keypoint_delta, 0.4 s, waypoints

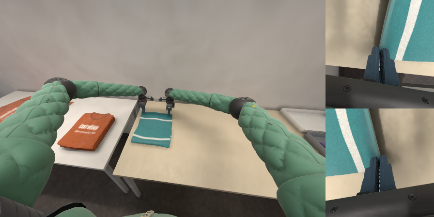R 59 698 727, -1 100 -10, 12 10 99, 4. L -179 698 755, -1 99 -10, -13 -10 -99, 4. Base. Camera 745, 0 66 75, 100 0 0

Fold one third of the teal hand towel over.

R500492492499500496501500504 L500492495499499494501501502 B500501501
